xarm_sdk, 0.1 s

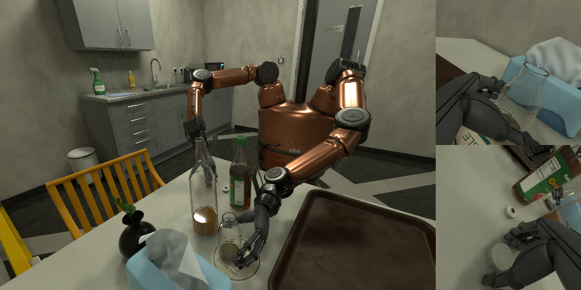R 530 -168 12, 0 0 -100, 50 87 0, 56, tips 13 4 105, 18 73 106, 3 73 105, -10 75 102. L 759 68 52, 72 -61 -34, -64 -77 0, 81, tips 13 11 103, 18 -89 104, 3 -90 105, -11 -90 102. Camera 1037 244 426, -75 -54 -39, -58 82 -3
right.set_servo_cartesian([529.7, -167.7, 12.1, 180.0, 0.1, 150.0])
right.set_gripper_position(592)
right.move_thumb(12.7, 4.3, 104.5)
right.move_index(17.6, 73.3, 105.7)
right.move_middle(3.3, 72.8, 105.2)
right.move_ring(-10.4, 75.0, 102.1)
left.set_servo_cartesian([758.6, 68.3, 52.1, 179.9, -70.2, -40.0])
left.set_gripper_position(850)
left.move_thumb(12.6, 10.6, 103.2)
left.move_index(17.5, -89.0, 104.1)
left.move_middle(3.5, -89.6, 105.3)
left.move_ring(-10.6, -89.9, 102.5)

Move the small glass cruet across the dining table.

right.set_servo_cartesian([529.5, -167.7, 11.4, 180.0, 0.0, 150.0])
right.set_gripper_position(515)
right.move_thumb(12.7, 8.9, 104.5)
right.move_index(17.6, 70.0, 105.7)
right.move_middle(3.3, 67.8, 105.2)
right.move_ring(-10.4, 70.0, 102.1)
left.set_servo_cartesian([758.7, 68.7, 52.1, 179.9, -70.2, -39.9])
left.set_gripper_position(812)
left.move_thumb(12.6, 5.6, 104.2)
left.move_index(17.5, -81.0, 105.1)
left.move_middle(3.5, -84.6, 105.3)
left.move_ring(-10.6, -84.9, 102.5)
